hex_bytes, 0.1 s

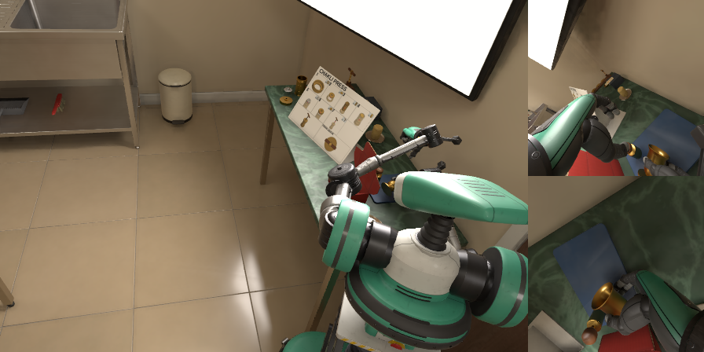R 658 1091 1160, -47 46 75, 40 87 -29, 37, tips 14 22 124, 23 74 125, 6 74 125, -10 43 56, -22 42 51. L 667 919 1188, 1 98 21, -6 21 -98, 53, tips 15 -13 124, 24 -81 125, 6 -82 125, -10 -40 66, -22 -39 59. Base. Camera 1920, 7 68 73, 100 -10 0

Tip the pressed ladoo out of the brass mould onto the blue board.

7ED81E81584C76A96BC45800800800800800800800800800800800800800800800800800800800800800705800800800800800800800800800800800800800800800800800800
